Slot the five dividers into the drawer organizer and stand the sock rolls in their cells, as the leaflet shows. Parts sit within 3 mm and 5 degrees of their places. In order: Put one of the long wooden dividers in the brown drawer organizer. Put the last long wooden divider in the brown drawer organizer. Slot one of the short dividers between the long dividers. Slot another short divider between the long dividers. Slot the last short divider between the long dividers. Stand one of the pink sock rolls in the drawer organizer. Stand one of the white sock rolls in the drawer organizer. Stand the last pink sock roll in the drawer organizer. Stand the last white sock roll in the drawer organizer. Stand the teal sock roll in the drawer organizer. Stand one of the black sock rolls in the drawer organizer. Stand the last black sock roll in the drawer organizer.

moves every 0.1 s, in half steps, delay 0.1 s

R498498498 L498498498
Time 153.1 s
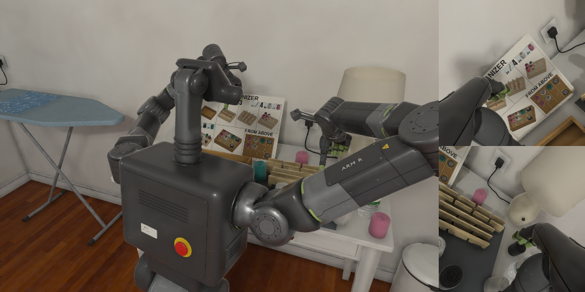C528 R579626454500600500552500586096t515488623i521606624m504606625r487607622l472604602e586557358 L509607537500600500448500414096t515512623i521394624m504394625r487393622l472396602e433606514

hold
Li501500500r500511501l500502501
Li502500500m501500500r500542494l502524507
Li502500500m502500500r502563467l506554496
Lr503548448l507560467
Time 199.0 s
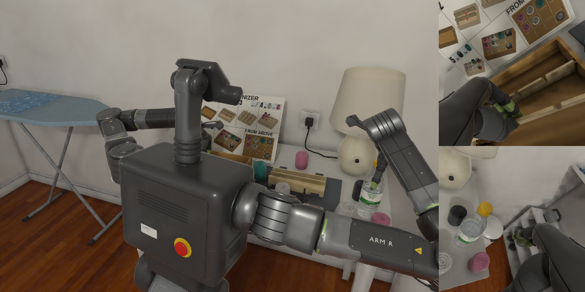C528 R612626425499600500588501548096t515488623i521606624m504606625r487607622l472604602e602615345 L479656514496599486473486405000t514457623i523454624m505450624r490457556l478458551e395612506

L498500500496498498500
L498500500496496498500
L498500500496496498500
L500500500496496498500
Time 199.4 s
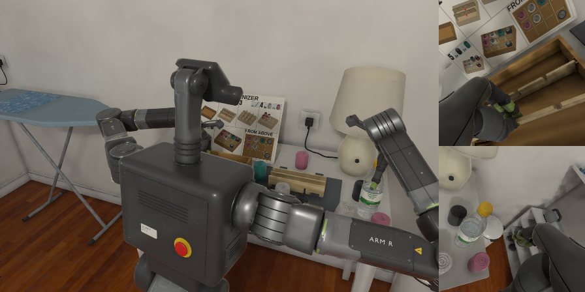C528 R612626425499600500588501548096t515488623i521606624m504606625r487607622l472604602e602615345 L479657514497599483475483405000t514457623i523454624m505450624r490457556l478458551e395612506

L498500500496496498500
L498500498496496498500
L498498498496498498500
L500498500496498498500
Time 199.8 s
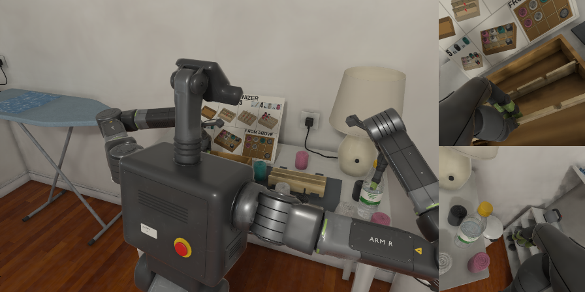C528 R612626425499600500588501548096t515488623i521606624m504606625r487607622l472604602e602615345 L479657514498598480477480405000t514457623i523454624m505450624r490457556l478458551e395613506

hold
L498500498498498498500
hold
hold
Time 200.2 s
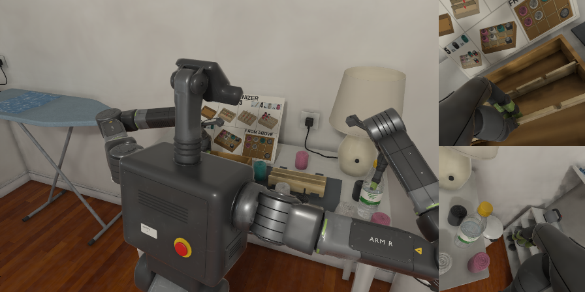C528 R612626425499600500588501548096t515488623i521606624m504606625r487607622l472604602e602615345 L479658514499597478478478405000t514457623i523454624m505450624r490457556l478458551e395613506

hold
L500500500
L500504500
L498506498
L498508498
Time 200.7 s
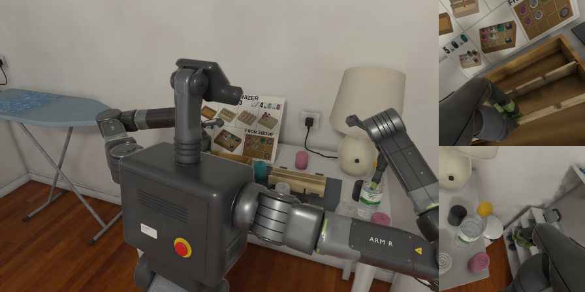C528 R612626425499600500588501548096t515488623i521606624m504606625r487607622l472604602e602615345 L479658514500597478478478405000t514457623i523454624m505450624r490457556l478458551e395613506

L498508500
L498508500
L498508498
L498508498
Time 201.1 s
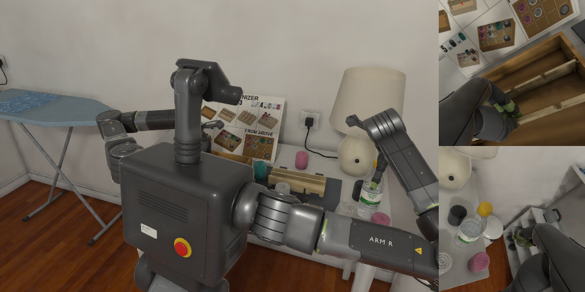C528 R612626425499600500588501548096t515488623i521606624m504606625r487607622l472604602e602615345 L479660514499597478478478405000t514457623i523454624m505450624r490457556l478458551e394614506

L498508498
L498506500
L500506500
L500508498
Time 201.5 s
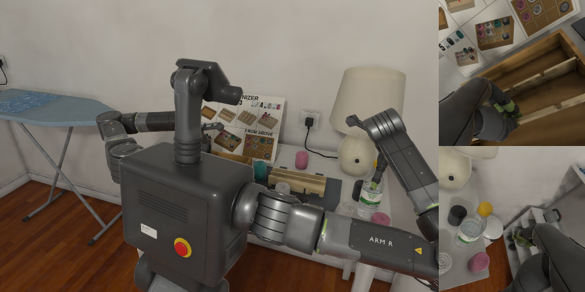C528 R612626425499600500588501548096t515488623i521606624m504606625r487607622l472604602e602615345 L479662514499597478478478405000t514457623i523454624m505450624r490457556l478458551e394615506

L498506498
Le498494498
hold
hold
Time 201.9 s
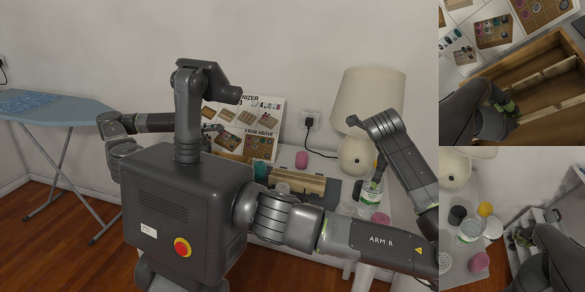C528 R612626425499600500588501548096t515488623i521606624m504606625r487607622l472604602e602615345 L479663514499597478478478405000t514457623i523454624m505450624r490457556l478458551e394615506

hold
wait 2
L500498498
hold
hold
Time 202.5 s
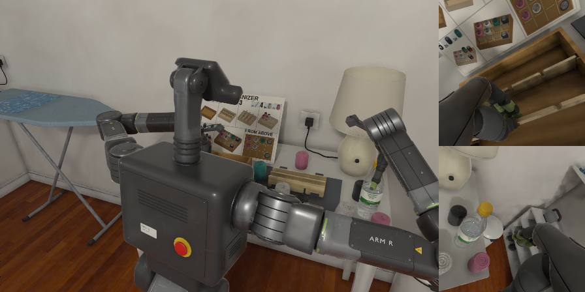C528 R612626425499600500588501548096t515488623i521606624m504606625r487607622l472604602e602615345 L479664513500597478478478405000t514457623i523454624m505450624r490457556l478458551e394615505

hold
L498502500
L498506500
L498510500
L498510500
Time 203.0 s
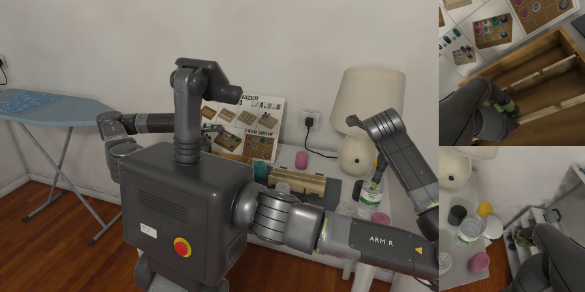C528 R612626425499600500588501548096t515488623i521606624m504606625r487607622l472604602e602615345 L479665514499597478478478405000t514457623i523454624m505450624r490457556l478458551e394615505

L498508500500502500500
L498508498
L498510498
L498510498
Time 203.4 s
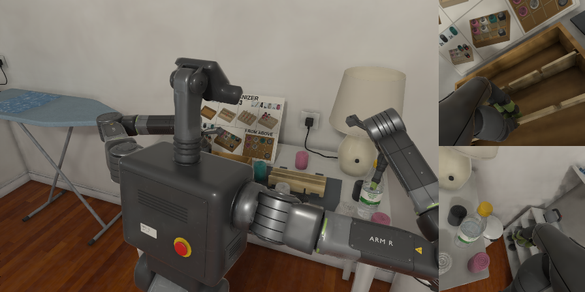C528 R612626425499600500588501548096t515488623i521606624m504606625r487607622l472604602e602615345 L479667514499597478477478405000t514457623i523454624m505450624r490457556l478458551e394616505

L498508500
L498508500
L498510498
L500510498
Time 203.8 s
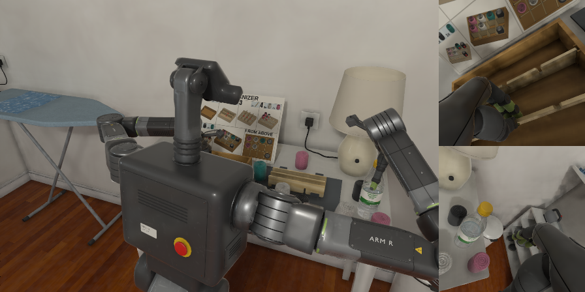C528 R612626425499600500588501548096t515488623i521606624m504606625r487607622l472604602e602615345 L479669514499597478477478405000t514457623i523454624m505450624r490457556l478458551e394617505

L500510498
L498510500
L498510500
L498510500
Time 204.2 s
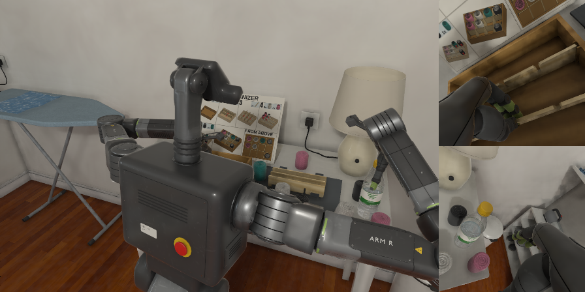C528 R612626425499600500588501548096t515488623i521606624m504606625r487607622l472604602e602615345 L479672514499597478477478405000t514457623i523454624m505450624r490457556l478458551e394618505

L498506498
L498498500
hold
hold
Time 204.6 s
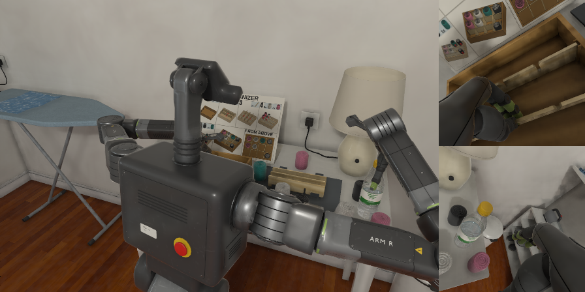C528 R612626425499600500588501548096t515488623i521606624m504606625r487607622l472604602e602615345 L479673514499597478477478405000t514458623i523454624m505450624r490457556l478458551e394618505

L500498498
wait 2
Lt505471485i496512494
L498498498t504479490i498506497m500508495r500500502l500500501
Lt502498498i501493501m501495500r500501504l501502505
Lt501515501i502485501m501484501r500502508l501503506
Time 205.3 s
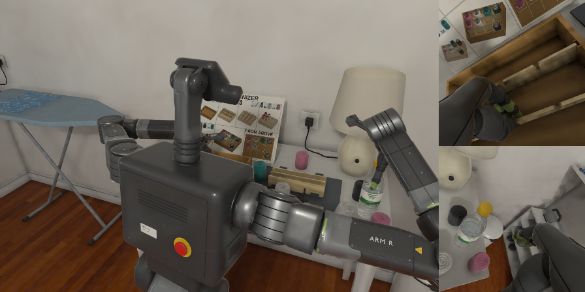C528 R612626425499600500588501548096t515488623i521606624m504606625r487607622l472604602e602615345 L479673514499597478477478405000t514457623i523453624m505450624r490457557l478458551e394618505

Lt501519502i500480501r500501505l500502506
Lt501520502i500484501m500487502
Lt500517501m500494501r500500502l500500502
Lt500515501m500495501l500500502
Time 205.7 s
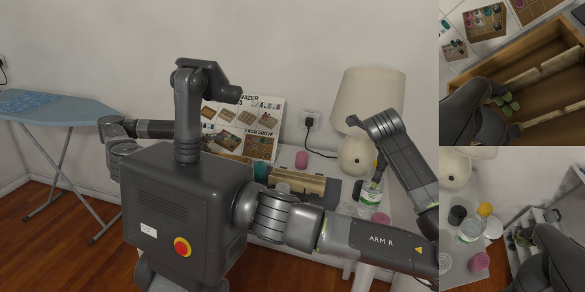C528 R612626425499600500588501548096t515488623i521606624m504606625r487607622l472604602e602615345 L479673514499597478477478405020t515469623i524433625m506435625r490459563l478461558e394618505

Lt500515501m500495501r500500502
Lt500515502r500500502
Lt500506501m500495500r500501501
Lt500495500
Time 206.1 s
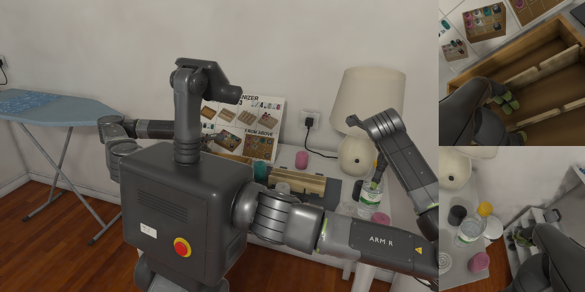C528 R612626425499600500588501548096t515488623i521606624m504606625r487607622l472604602e602615345 L479673513499597478477478405037t515484625i524431625m506431626r490459566l478461560e394618505

Lt500492500
Lt500493500
hold
Lm501498501
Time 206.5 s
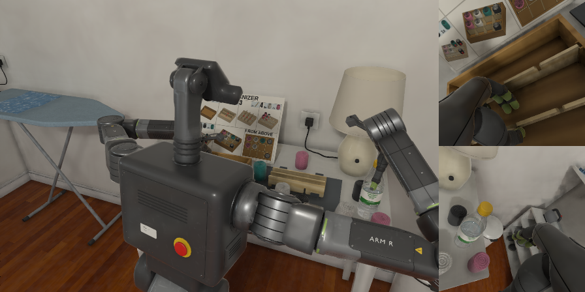C528 R612626425499600500588501548096t515488623i521606624m504606625r487607622l472604602e602615345 L479673513499597478477478405030t515476625i524431625m506431625r490460566l478461560e394618505

L498484502m501499501
L498464500
L500454498500502500500m500501500
L502452498504504500500
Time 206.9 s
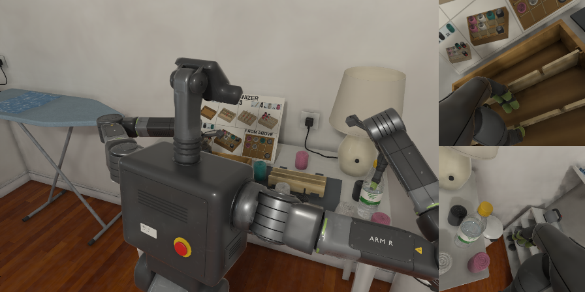C528 R612626425499600500588501548096t515488623i521606624m504606625r487607622l472604602e602615345 L479668513499597478477478405030t515475625i524431625m507430626r490460566l478461560e394617505

L508454497508506499500m499502500
L518456496510506499500
L528458497510506501500
L534462498510506501500
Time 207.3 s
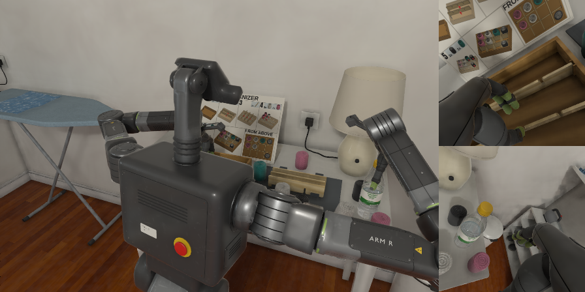C528 R612626425499600500588501548096t515488623i521606624m504606625r487607622l472604602e602615345 L482659513499599483473484405029t515475625i524431625m506432626r490460566l478461560e396614506

L524474499508504499500
L510488499
hold
hold
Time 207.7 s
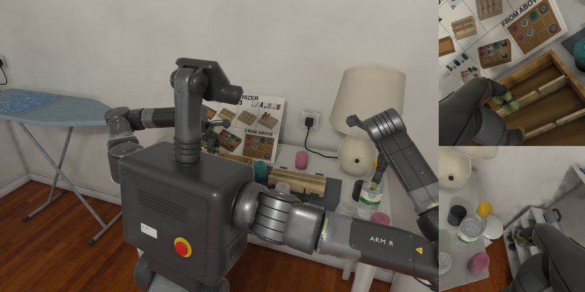C528 R612626425499600500588501548096t515488623i521606624m504606625r487607622l472604602e602615345 L486655513498599488471488405029t515475625i524431625m506432626r490460566l478461560e402613509

L516494496502502500500t500497500i500502500m500503500
L538490494502504500500t500494500i500505500m500505500e540490514
L562488493504504500500t500497500i500503500m500502499
L578486492506504499500t500492498i499504499m500504498l501500499
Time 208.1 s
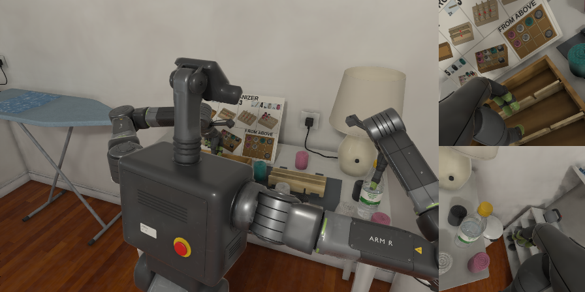C528 R612626425499600500588500548096t515488623i521606624m504606625r487607622l472604602e602615345 L492653513498599489470489405021t515471625i524435626m506435626r490460566l478461560e406612510

L585488489508506497500t500499500i500502500m500501500l501500500
L585490489508506497500t500495499i500503500m500503500l500500499
L585492487508506497500t501491498i500504499m500504499r500500497l500500498e589492506
L587494487508506497500t500502500i500499500m501500500r500500501l500499500
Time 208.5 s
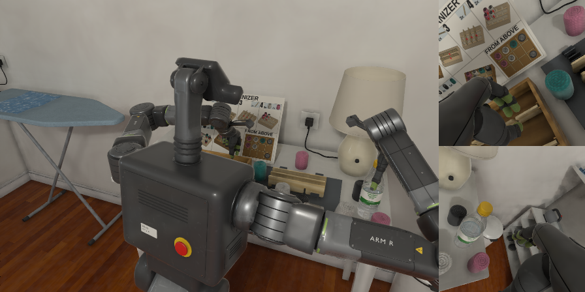C528 R613626425499600500588501548096t515488623i521606624m504606625r487607622l472604602e602615345 L510651511499600494466494406013t515466624i524438625m506438625r490460565l479461559e424611514

L585496489508506497500i500498500r500500501l500500501
L583498489508506497500m500497501
L587500489
L589502490e586494481
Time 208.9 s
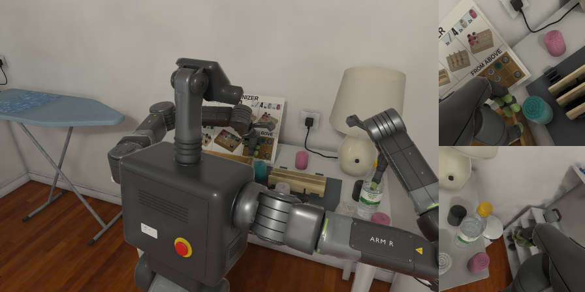C528 R613626425499600500588501548096t515488623i521606624m504606625r487607622l472604602e602615345 L529651508500600499462499408017t515469624i523437625m506437625r490460566l479461560e442610513

L592504492
L592506492
L591512490
L591516490
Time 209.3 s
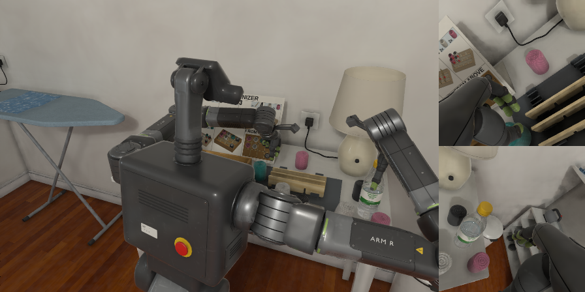C528 R613626425499600500588501548096t515488623i521606624m504606625r487607622l472604602e602615345 L549653507500600499462499408018t515469624i523437625m506437625r490460566l479461560e461610508

L582520491
L574522492e566506459
L558528494502500498500
L542534495
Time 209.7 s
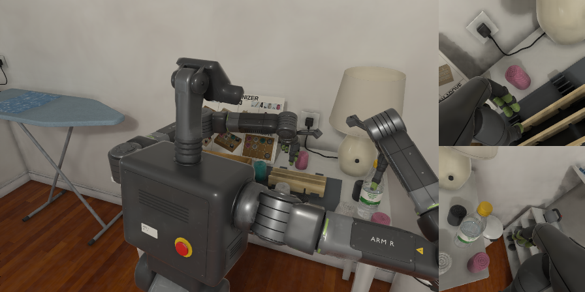C528 R613626425499600500588501548096t515488623i521606624m504606625r487607622l472604602e602615345 L567658505500600499462499408018t515469624i523437625m506437625r490460566l479461560e477612499

L528536497
L516530498
L504516500
hold
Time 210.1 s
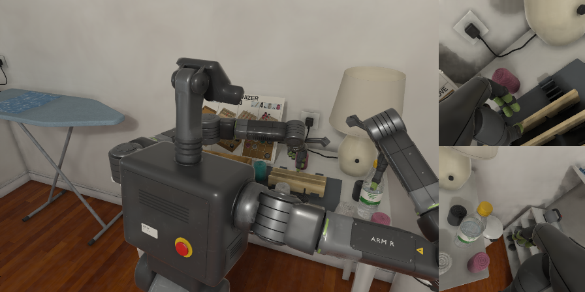C528 R613626425499600500588501548096t515488623i521606624m504606625r487607622l472604602e602615345 L572665504500600500461500408018t515469624i523437625m506437625r490460566l479461560e483615494

hold
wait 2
L498500498
L498504498
L498508498
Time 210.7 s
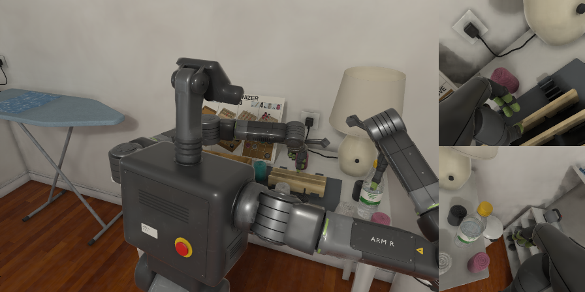C528 R612626425499600500588501548096t515488623i521606624m504606625r487607622l472604602e602615345 L573666504500600500462500408018t515469624i523437625m506437625r490460566l479461560e483616494

L496508498
L496508498
L496506498
L498506498
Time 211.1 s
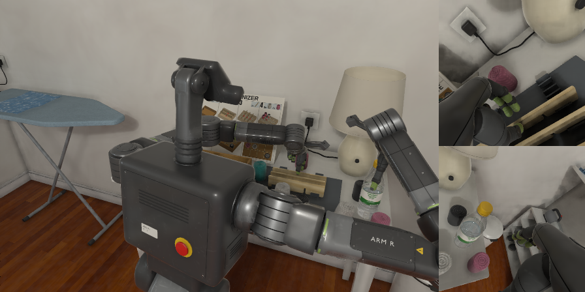C528 R613626425499600500588501548096t515488623i521606624m504606625r487607622l472604602e602615345 L572668504500600500461500408018t515469624i523437625m506437625r490460566l479461560e483617494

L498508498
L498508498
L498508498502500500500
L498508498
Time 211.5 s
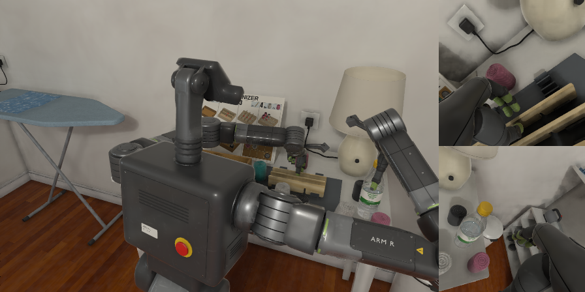C528 R613626425499600500588501548096t515488623i521606624m504606625r487607622l472604602e602615345 L572670504500600500462500408018t515469624i523437625m506437625r490460566l479461560e483618494

L496508498
L496508500
L498508500
L498506500
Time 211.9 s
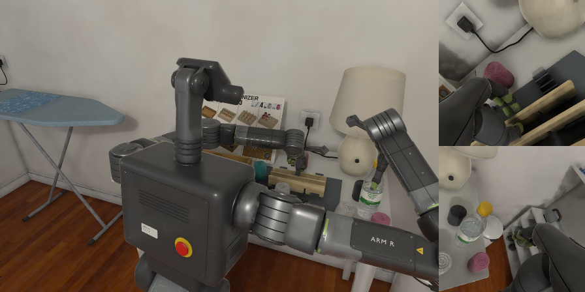C528 R612626425499600500588501548096t515488623i521606624m504606625r487607622l472604602e602615345 L572672504500600501462501408018t515469624i523437625m506437625r490460566l479461560e483620494

hold
hold
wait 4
L496496500
hold
